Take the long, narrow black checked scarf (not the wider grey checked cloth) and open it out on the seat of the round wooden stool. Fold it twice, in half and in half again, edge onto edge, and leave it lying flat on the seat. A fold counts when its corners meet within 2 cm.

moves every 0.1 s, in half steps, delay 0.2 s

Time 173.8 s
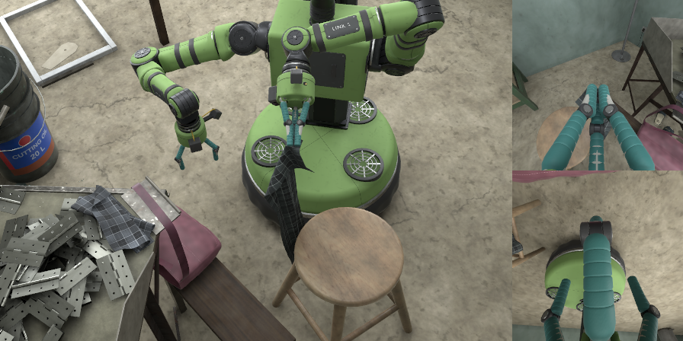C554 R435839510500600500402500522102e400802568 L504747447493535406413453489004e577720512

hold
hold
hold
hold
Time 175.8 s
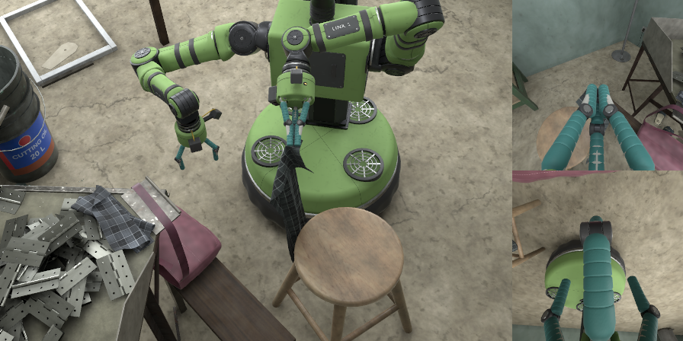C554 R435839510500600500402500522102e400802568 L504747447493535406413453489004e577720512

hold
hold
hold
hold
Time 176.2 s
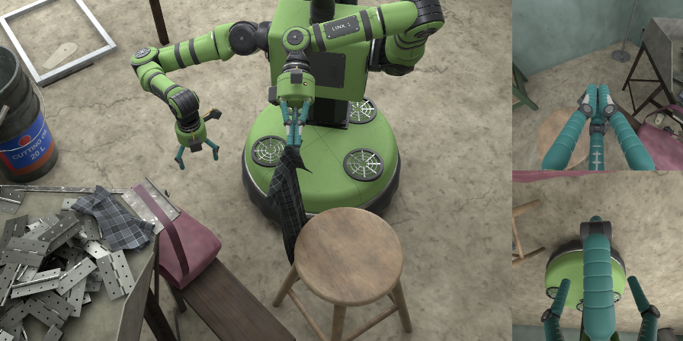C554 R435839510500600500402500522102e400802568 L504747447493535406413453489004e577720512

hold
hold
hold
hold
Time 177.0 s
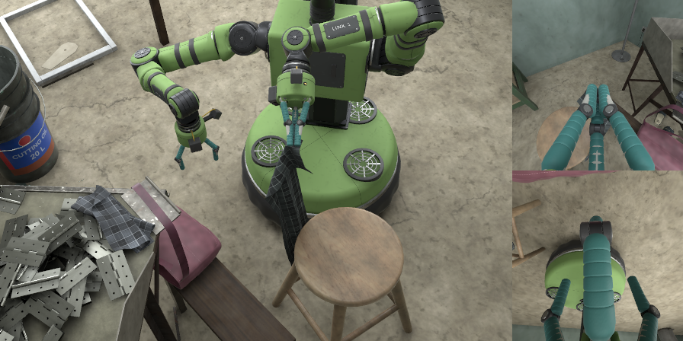C554 R435839510500600500402500522102e400802568 L504747447493535406413453489004e577720512

hold
hold
L507516496
L517534492500498500500e510502498
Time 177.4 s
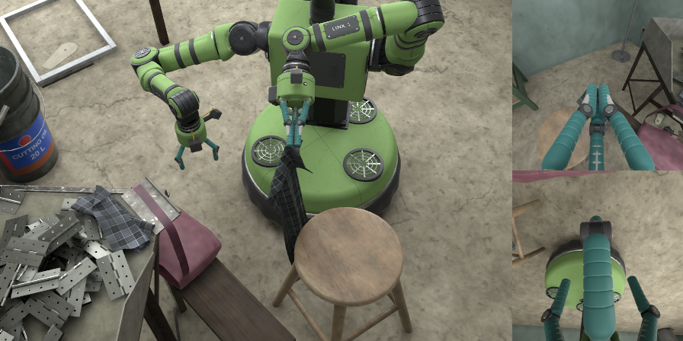C554 R435839510500600500402500522102e400802568 L504747447493535406413453489004e577720512

L534562486
L545584481
L554604477502496500500
L559616474
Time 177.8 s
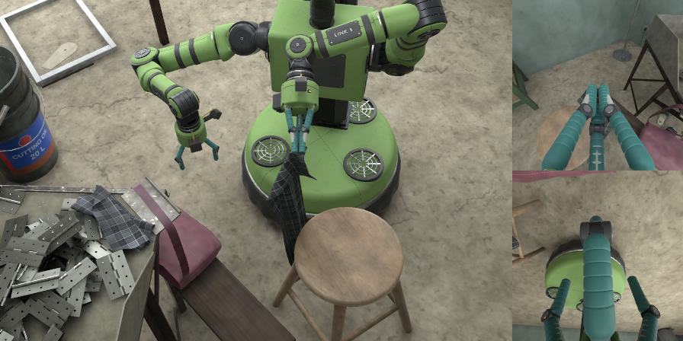C554 R434839510500600500402500522102e400802568 L509755445494534406413453488004e580721510

L561620473502496500500e524528461
L563622473502496500500e521532460
L564622475502496500500
L564624475502496500500e525556441
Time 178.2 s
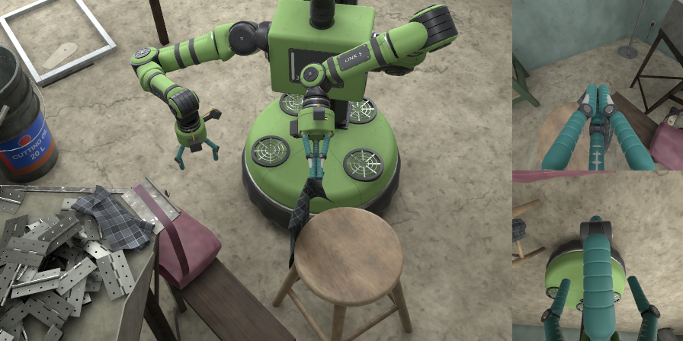C554 R435839510500600500402500522102e400802568 L519775440496535406413453486004e584726503

L564622475502496500500e542582424
L566622474e558608416
L570618473502498500500e572628423
L574616474502498500500e584636439
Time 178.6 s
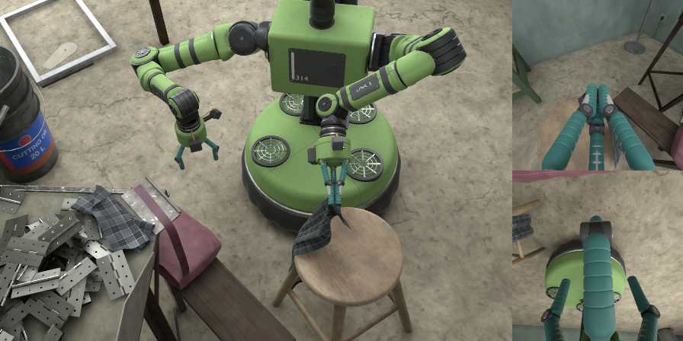C554 R434839510500600500402500522102e400802568 L530796436498536407413453484004e590738492

L580612475e593640459
L584608474e598640481
L587608475e599636501
L587604475e591624518
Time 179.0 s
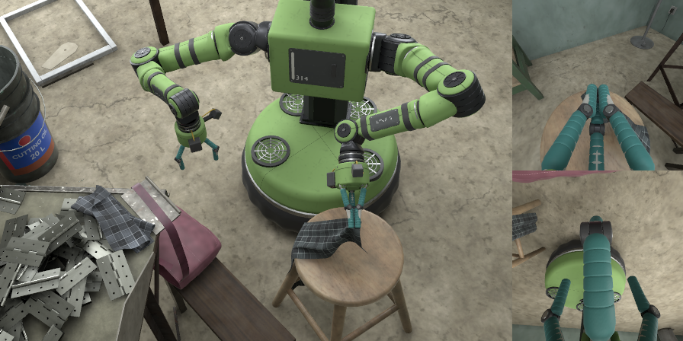C554 R434839510500600500402500522102e400802568 L543816431499537407413453483004e605762483

L585600476e583608530
L579590477e568582533
L564574483e553564531
L547556489500500500500e535548527
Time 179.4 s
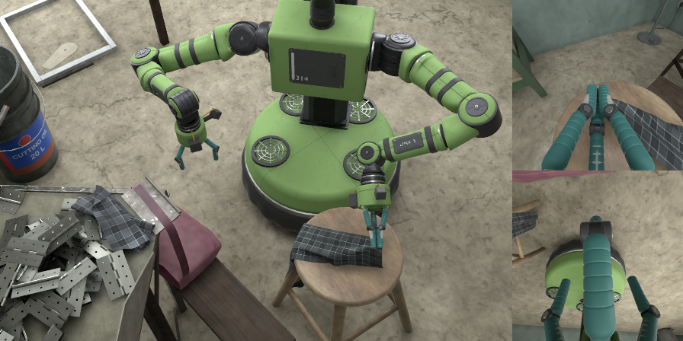C554 R435839510500600500402500522102e400802568 L557833427499537407413454482004e620781487

L525532494e520530516
Le510516508
hold
L500500500
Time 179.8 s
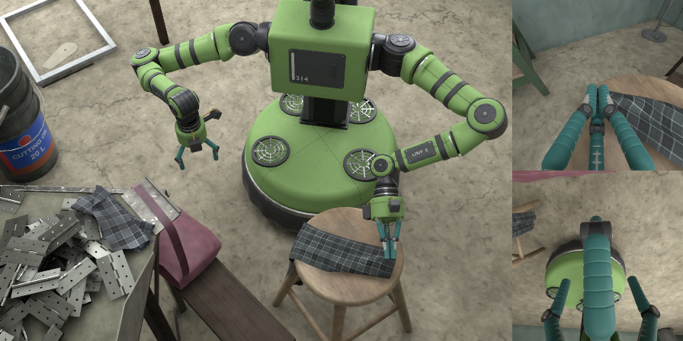C554 R435839510500600500402500522102e400802568 L563840426499537407413454483004e625787490

hold
hold
hold
hold
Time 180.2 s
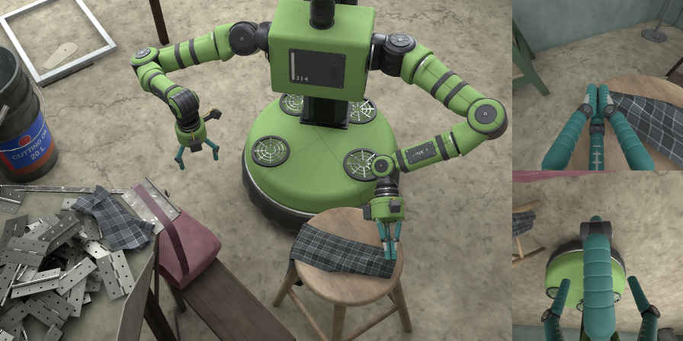C554 R435839510500600500402500522102e400802568 L563841426499537407413454482004e625787490

hold
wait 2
L516498496
L535494494
L565492489
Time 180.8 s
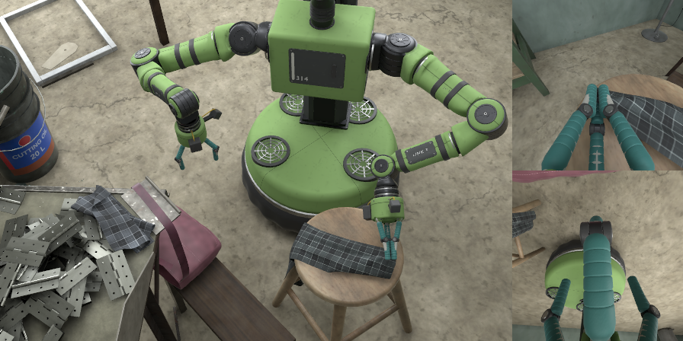C554 R435839510500600500402500522102e400802568 L563841426499537407413454482004e625787491

L585488484
L598486481
L600486480
L587488485
